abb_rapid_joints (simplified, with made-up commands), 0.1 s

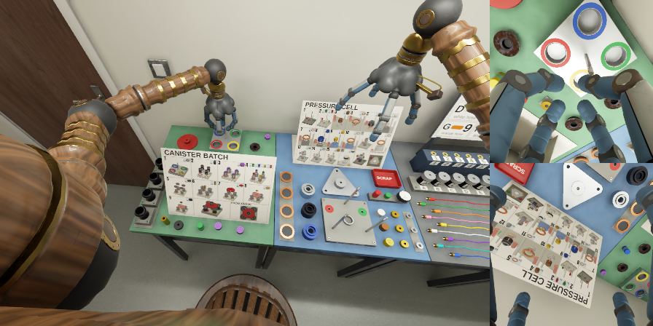R joints 35 73 -63 90 71 -116 -43, 751 -214 1236, 0 0 -100, 0 100 0, 195, tips 0 -110 179, 109 0 179, 0 109 179, -109 0 179. L joints 51 71 -91 84 71 -87 -132, 746 342 997, -1 -1 -100, 97 25 -1, 32, tips 0 26 179, 26 0 179, 0 -26 179, -25 0 179. Torso joints 487. Base. Camera 108 23 1721, 54 18 -82, 31 -95 0
T_ROB_R: MoveAbsJ [35.4,73.5,-63.2,90.2,71.5,-115.6,-43.4], v10, fine, tool0;
T_ROB_R: g_MoveTo 195.4;
T_ROB_R: Set_thumb [0.0,-109.6,178.9];
T_ROB_R: Set_index [109.4,-0.1,179.0];
T_ROB_R: Set_middle [0.0,109.4,179.0];
T_ROB_R: Set_ring [-109.4,0.0,179.0];
T_ROB_L: MoveAbsJ [50.7,70.7,-90.8,84.2,71.5,-87.3,-131.5], v10, fine, tool0;
T_ROB_L: g_MoveTo 31.7;
T_ROB_L: Set_thumb [0.0,25.7,179.2];
T_ROB_L: Set_index [25.8,0.0,178.6];
T_ROB_L: Set_middle [-0.3,-25.6,179.3];
T_ROB_L: Set_ring [-25.5,-0.2,179.0];
Set_torso [487.1];
Set_base [0.0,0.0,0.0];

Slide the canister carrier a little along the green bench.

T_ROB_R: MoveAbsJ [35.4,73.4,-63.2,90.3,71.5,-115.6,-43.4], v10, fine, tool0;
T_ROB_R: Set_index [109.3,-0.1,179.0];
T_ROB_R: Set_middle [0.0,109.3,179.0];
T_ROB_R: Set_ring [-109.3,-0.1,179.0];
T_ROB_L: MoveAbsJ [46.9,70.6,-89.2,77.3,70.9,-86.6,-129.2], v300, fine, tool0;
T_ROB_L: g_MoveTo 31.1;
T_ROB_L: Set_index [25.5,0.0,179.3];
T_ROB_L: Set_middle [-0.3,-25.5,179.3];
T_ROB_L: Set_ring [-25.8,-0.3,179.1];
Set_base [-0.1,0.1,0.0];
